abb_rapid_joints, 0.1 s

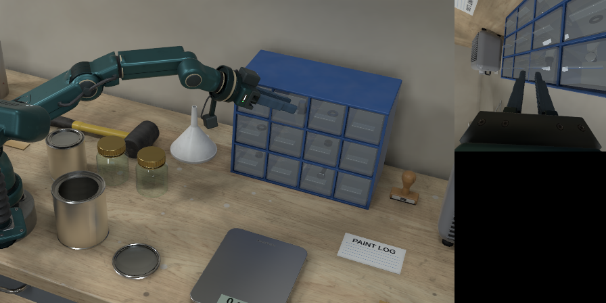R joints 8 55 34 11 27 -12, 591 -105 1113, 90 -4 -44, 5 100 0, 19. Camera 2 -1109 1782, 34 75 -57, 92 -39 4
MoveAbsJ [8.3,55.2,33.8,11.0,27.5,-12.3], vmax, fine, tool0;
g_MoveTo 19.2;

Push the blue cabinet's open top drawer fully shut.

MoveAbsJ [7.7,56.9,30.8,9.7,28.7,-10.9], vmax, fine, tool0;
